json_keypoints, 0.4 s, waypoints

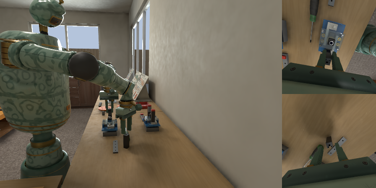R 470 -159 875, 0 0 -100, -58 -81 0, 40. L 373 66 908, 0 0 -100, -100 -5 0, 19. Base. Camera 455 -958 1216, 11 97 -20, 99 -11 1
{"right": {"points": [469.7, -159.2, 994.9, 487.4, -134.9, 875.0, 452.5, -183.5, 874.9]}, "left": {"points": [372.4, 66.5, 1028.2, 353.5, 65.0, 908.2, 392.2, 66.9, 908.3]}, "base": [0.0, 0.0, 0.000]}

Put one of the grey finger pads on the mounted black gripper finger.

{"right": {"points": [469.7, -159.2, 994.9, 487.4, -134.8, 875.0, 452.4, -183.4, 874.9]}, "left": {"points": [372.2, 67.3, 1025.3, 358.4, 65.9, 905.3, 387.1, 67.3, 905.4]}, "base": [0.1, 0.0, 0.000]}
